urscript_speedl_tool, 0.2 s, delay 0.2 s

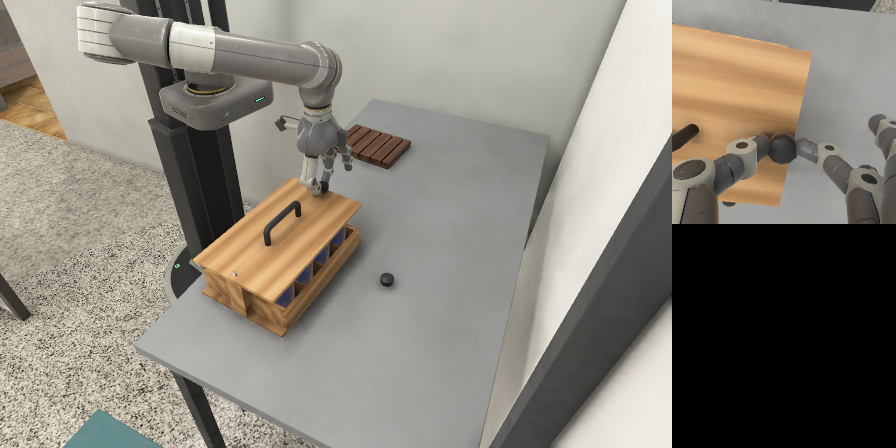R -34 597 832, 2 100 3, 42 -3 91, 25, tips 0 -27 175, 30 95 176, 0 22 176, -30 95 176. Base. Camera 741, 0 66 75, 100 0 0

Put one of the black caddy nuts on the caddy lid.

speedl(in_tool([0.001, 0.002, -0.001, 0.01, -0.06, 1.78]), a=5)
rq_move(238)
set_thumb([0.000, 0.000, 0.000])
set_index([0.000, 0.000, 0.000])
set_middle([0.000, 0.005, 0.000])
set_ring([0.000, 0.000, 0.000])
set_base([0.000, 0.000, 0.00])
